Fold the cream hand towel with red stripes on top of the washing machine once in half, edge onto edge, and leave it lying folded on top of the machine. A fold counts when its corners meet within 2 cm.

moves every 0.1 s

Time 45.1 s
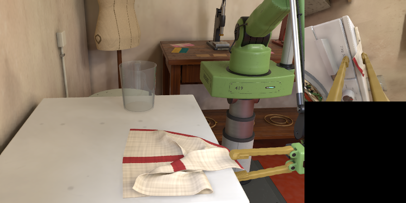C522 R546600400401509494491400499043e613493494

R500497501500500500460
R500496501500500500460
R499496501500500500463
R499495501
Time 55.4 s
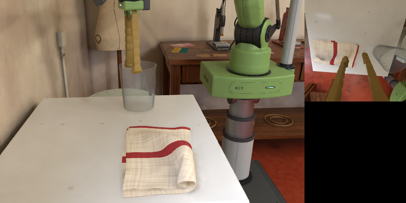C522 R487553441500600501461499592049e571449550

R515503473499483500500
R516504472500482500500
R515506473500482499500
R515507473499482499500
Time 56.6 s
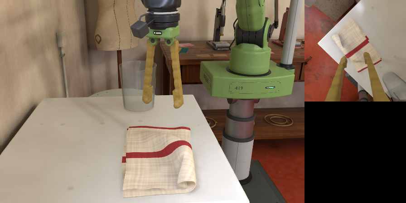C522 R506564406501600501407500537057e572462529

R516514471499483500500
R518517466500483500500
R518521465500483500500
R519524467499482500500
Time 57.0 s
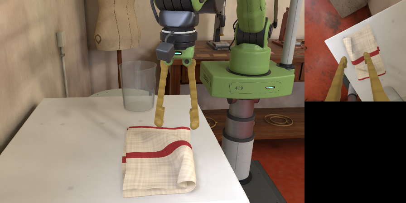C522 R513572392500600501401500513057e572471519

R515527473499482499500
R511530481499484499500
R505535491499490500500
R502537498499496500500
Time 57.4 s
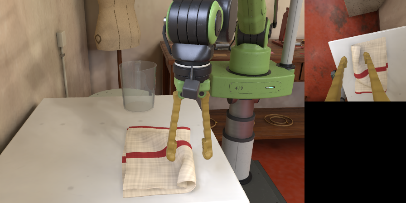C522 R518586383500600501400500491057e572480511

R500530501
R499521501
R500510501
hold
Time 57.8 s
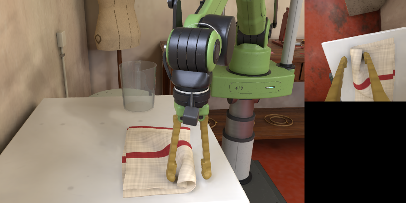C522 R518596383501600500400501490057e571483508

hold
hold
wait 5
R500497501500500500460
R500496501500500500460
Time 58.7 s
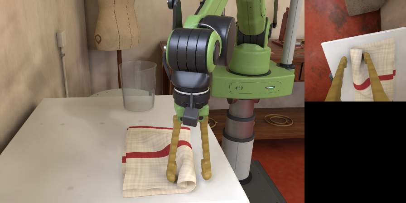C522 R518595383501600500400501490056e571483509

R500497501500500500460
R500498500500500500460
R500499500500500500460
R500499501500500500465
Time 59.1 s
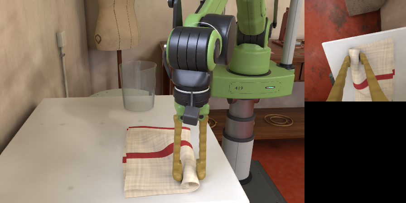C522 R518595383501600501400501490026e572483508

hold
hold
hold
hold
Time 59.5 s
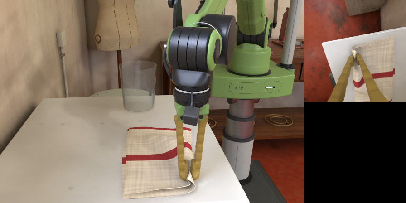C522 R518595383501600501400501490003e572483509

hold
hold
hold
hold
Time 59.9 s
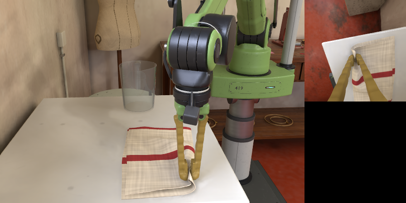C522 R518595383500600501400501490002e572483509

R497492500
R493484500
R490477500
R490477500
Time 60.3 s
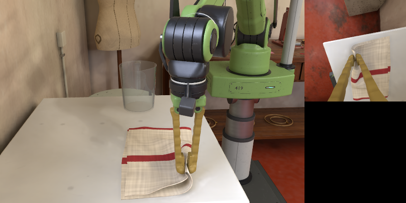C522 R517591383501600501400501490002e571482509

R501486500
R514500499
R521512499
R520517500
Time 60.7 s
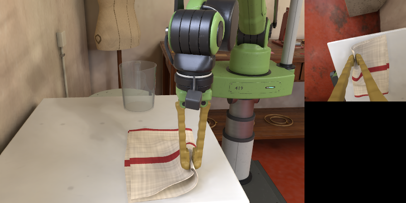C522 R520589382500600500400500491002e573481510

R515516501
R510512501
R505506501
hold
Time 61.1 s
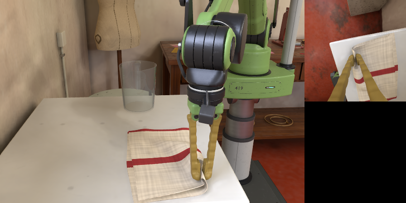C522 R525594382500600501400500491002e575481509

hold
hold
hold
hold
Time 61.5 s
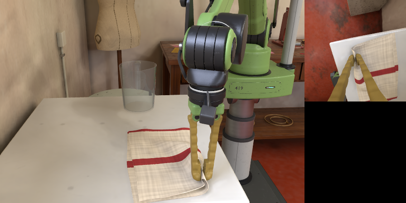C522 R525594382500600501400500490002e575481509

hold
hold
R500499501500500500537
hold
hold
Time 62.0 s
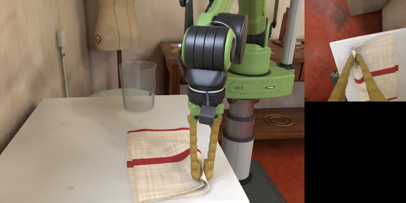C522 R525595383501600501400501490006e575481509

hold
hold
hold
hold
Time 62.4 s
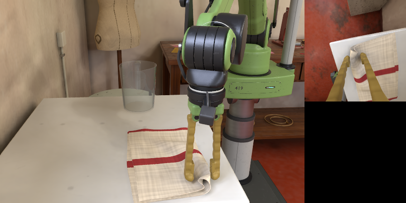C522 R525595383501600501400501490039e575481509

hold
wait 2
R501497501
R503489501
R505479501
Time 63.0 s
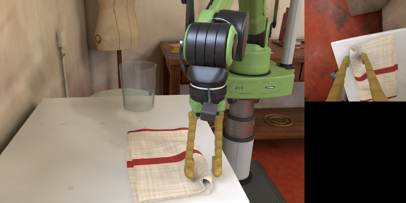C522 R526592383501600501400501491039e575480509

R505467501
R503458502
R499454505
R495453509
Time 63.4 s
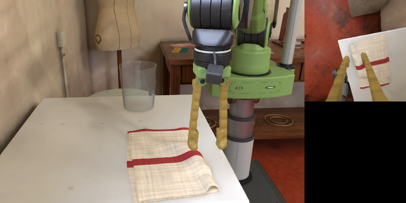C522 R526575384501600501400501490039e577474513

R490454513
R488457517
R485462519
R484466520
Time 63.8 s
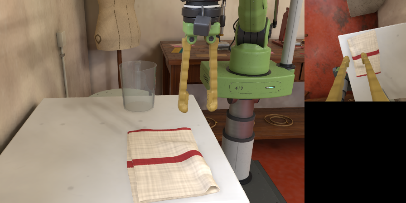C522 R521558391501600501400501491039e577467521

R486475516
R490484511
R495492506
hold
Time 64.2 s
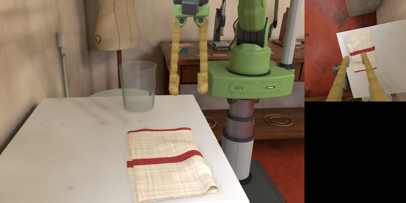C522 R518552394501600501400501491039e576464525

hold
hold
hold
hold
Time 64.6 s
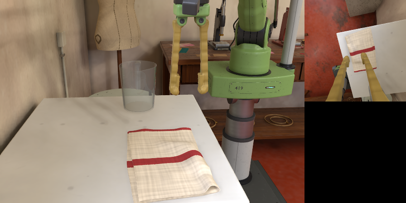C522 R518552394501600501400501490039e576464525

hold
hold
hold
hold
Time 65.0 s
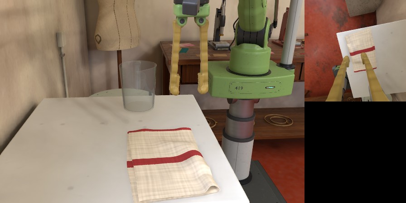C522 R518552394501600501400501490039e576464525

done
